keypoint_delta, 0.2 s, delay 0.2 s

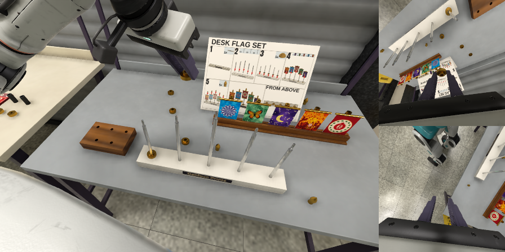R 425 217 -23, 0 100 0, -8 0 100, 38. L -7 225 383, 33 82 48, -82 0 57, 30. Base. Head 25 48. Camera 555, 0 74 67, 100 0 0

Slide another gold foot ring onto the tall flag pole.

R500500500500500500500500500 L566506425502500492455500533 B500500500 E499500
